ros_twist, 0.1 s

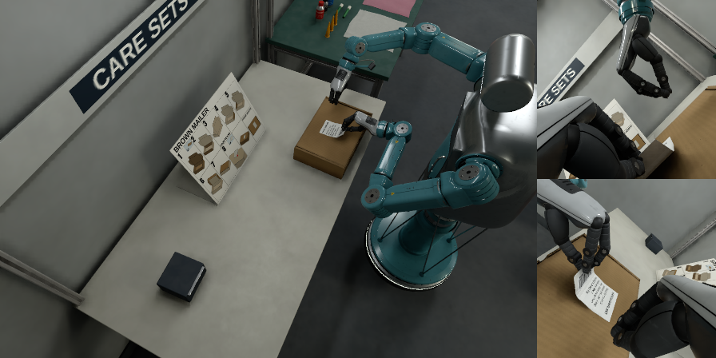R 586 -96 145, 1 6 -100, 20 98 6, 0, tips 15 45 123, 21 50 125, 6 48 124. L 508 -2 125, 65 4 -76, -76 4 -65, 0, tips 16 -34 123, 21 -43 123, 4 -43 123. Base. Camera 395 967 1228, 22 -48 -85, -91 -42 0

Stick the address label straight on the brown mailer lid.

right_twist: {linear: {x: -0.014, y: 0.050, z: -0.010}, angular: {x: 0.00, y: 0.00, z: 0.00}}
right_gripper: {position: 0.000}
right_thumb: {thumb_x: 0.000, thumb_y: 0.000, thumb_z: 0.000}
right_index: {index_x: 0.000, index_y: 0.000, index_z: 0.000}
right_middle: {middle_x: 0.000, middle_y: 0.000, middle_z: 0.000}
left_twist: {linear: {x: -0.007, y: 0.000, z: -0.034}, angular: {x: 0.00, y: 0.00, z: 0.00}}
left_gripper: {position: 0.000}
left_thumb: {thumb_x: 0.000, thumb_y: 0.000, thumb_z: 0.000}
left_index: {index_x: 0.000, index_y: 0.000, index_z: 0.000}
left_middle: {middle_x: 0.000, middle_y: 0.000, middle_z: 0.000}
cmd_vel: {linear: {x: 0.000, y: 0.000}, angular: {z: 0.00}}
